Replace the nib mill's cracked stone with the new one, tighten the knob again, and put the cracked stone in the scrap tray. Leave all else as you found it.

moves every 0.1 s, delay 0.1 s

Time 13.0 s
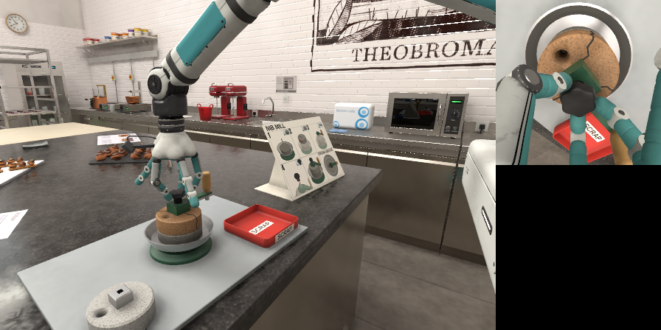C516 R457565412501600500565500576032t500477647i609465632m514520646r485520646l391465632e531451365

Ri494502505l506502505
Ri494502504l506502504
Ri495502504l505502504
Ri496501503l504501503
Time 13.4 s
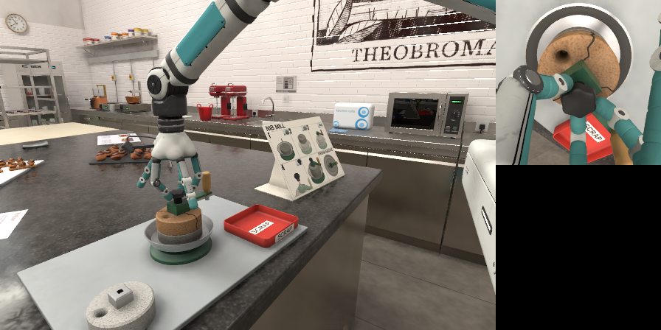C516 R457565412501600500565500576031t500478646i602467638m514520646r486519646l398467638e531451364

Ri495501503l505501503
Ri499500501l501500501
hold
Ri499501501l501501501
Ri499501501l501501501
Ri500501500l500501500
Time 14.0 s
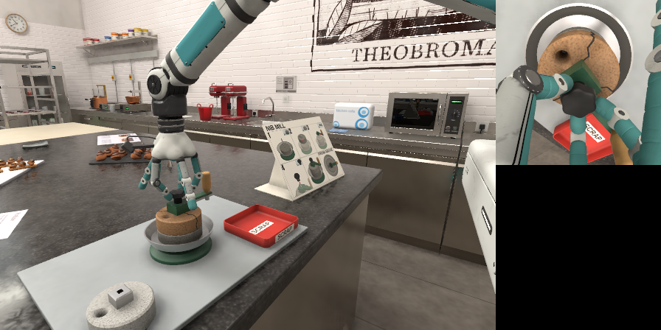C516 R457565412501600500565500576031t500478646i599468641m514520646r486519646l401468641e531451364

hold
hold
R502499500500497501500
R502499500500491501500
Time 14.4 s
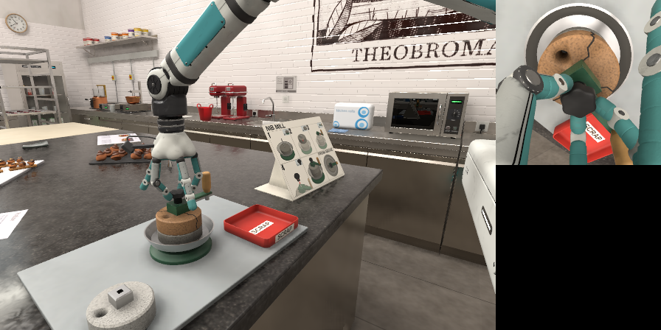C516 R457565412500600500565500576031t500478646i596469642m514520646r486519646l404469642e531451364

R501499500500486500500
R501499500500485500500
R501499500500485500500
R502499500500484500500
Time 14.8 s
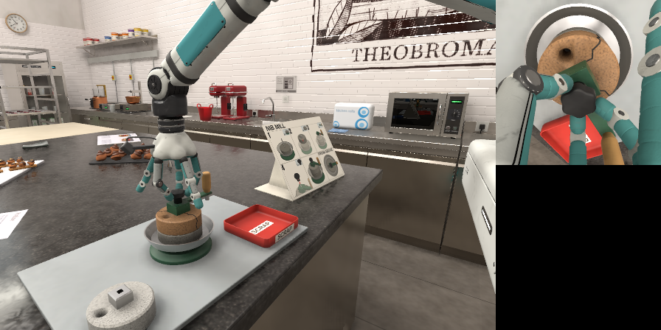C516 R457565412500600500548500588031t500478646i596470643m514520646r485519646l404470643e531451364

R502499500500484500500
R501499500500485500500
R501499500500485500500
R502499501500485500500
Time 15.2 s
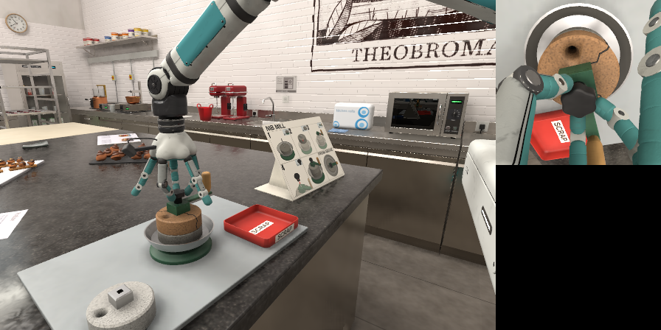C516 R457565412500600500526499597031t500478646i596470643m514520646r485519646l404470643e531451364

R502499501500485500500
R501499500500485500500
R501499500500485500500
R501499501500485500500
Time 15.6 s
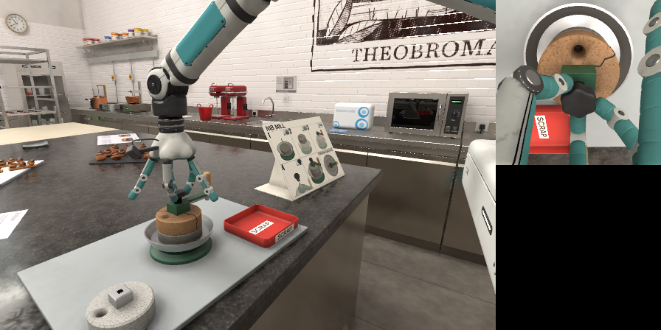C516 R457565412501600501503499600031t500478646i596470643m513520646r485519646l404470643e531451364

R501499501500485500500
R502499500500485501500
R502499500500485501500
R502499500500486500500
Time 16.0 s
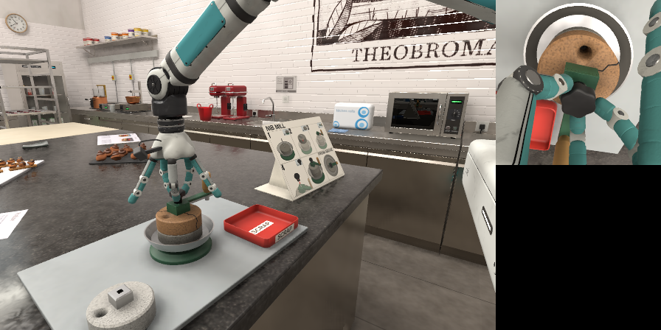C516 R457565412500600501480499598031t500478646i596470643m513520646r485519646l404470643e532450364

R501499500500489500500i503498498m498493497r506496497l497498498
hold
R501499501500499500500
hold
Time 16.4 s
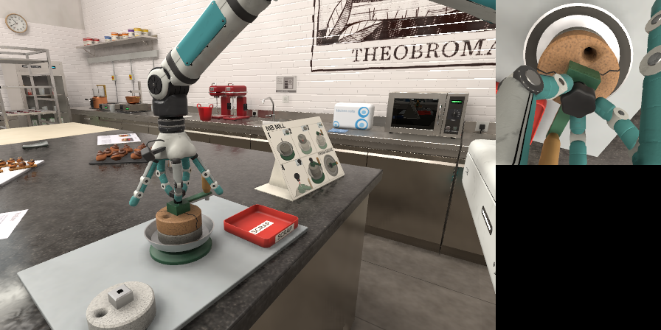C516 R457565412500600501467499595031t500478646i598468641m514519646r486519646l402468641e531451364

R501499500
R501499500500492500500
R501499500500477500500
R501499501500467500500
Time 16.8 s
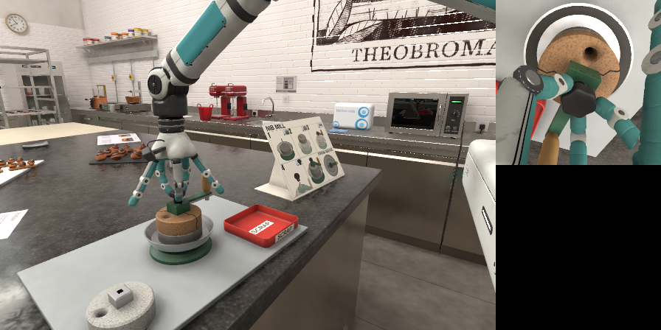C516 R457565412500600501458500591031t500478646i599468641m514519646r486519646l401468641e531451364

R502499501500464500500
R502499500500464500500
R502499500500464500500
R501499500500464500500
